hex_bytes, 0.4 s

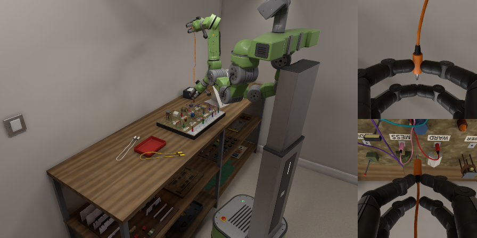R 101 718 1730, -50 78 38, -57 3 -82, 4, tips 18 -9 147, 18 11 147, -18 10 147, -18 -10 147. L 78 220 1731, -47 17 87, -80 33 -50, 6, tips 18 11 130, 18 -11 131, -18 -6 130, -18 6 130. Base. Camera 921, 0 47 89, 100 0 0

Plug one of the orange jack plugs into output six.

800800800800800800FFF80084F7D980079C7D58007947CF80086C7CF800800800800800800FFF800800800800800800800800800800800800800800800
